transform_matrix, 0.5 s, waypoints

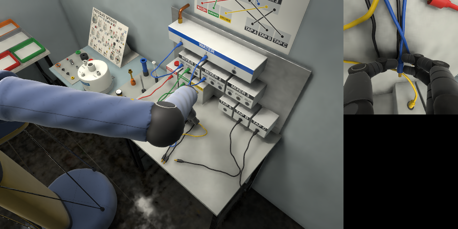R 799 -350 825, 24 25 -94, -22 96 20, 8, tips 0 -17 159, 15 10 160, -15 16 160. Base. Camera 254 -969 1961, 35 49 -80, 76 -64 -6
matrix: -0.946 -0.219 0.240 0.799 -0.159 0.956 0.247 -0.350 -0.284 0.196 -0.939 0.825; gripper: 0.008; thumb: 0.000 -0.017 0.159; index: 0.015 0.010 0.160; middle: -0.015 0.016 0.160
base: 0.000 0.000 0.000

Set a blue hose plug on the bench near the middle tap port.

matrix: -0.946 -0.227 0.231 0.800 -0.169 0.955 0.244 -0.366 -0.276 0.192 -0.942 0.833; gripper: 0.000; thumb: 0.000 -0.012 0.156; index: 0.015 0.005 0.157; middle: -0.015 0.012 0.158
